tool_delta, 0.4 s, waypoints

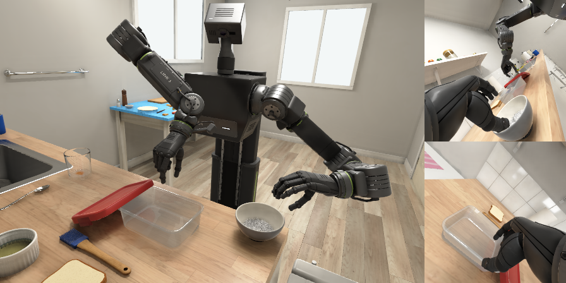R -99 311 596, -5 99 -9, -49 -10 -87, 27, tips 13 12 105, 13 66 105, 5 37 62, -8 34 55, -18 33 50. L 190 322 524, -67 74 -1, 74 67 0, 47, tips 13 -9 105, 18 -69 106, 3 -69 105, -10 -70 102, -23 -72 92. Camera 421, 1 33 94, 100 -4 0

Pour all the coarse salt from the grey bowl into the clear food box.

R501500500501499500499t500500500i500500500m500500500r500499500l500501500 L503517529499500499499t500500500i500500500m500499500r500500500l501499500
